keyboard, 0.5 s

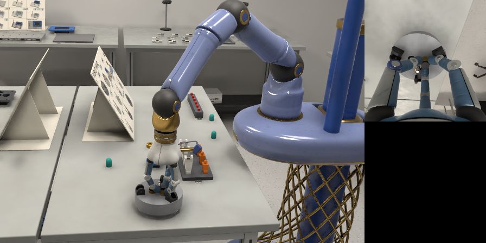R -24 635 1025, 0 100 1, -30 0 -95, 14, tips 0 -15 146, 13 8 145, -13 7 146. Base. Camera 1526, 2 39 92, 100 -4 0

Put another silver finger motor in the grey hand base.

> f4 x14 thumb 0 -4 2 index 5 3 4 middle -6 3 4
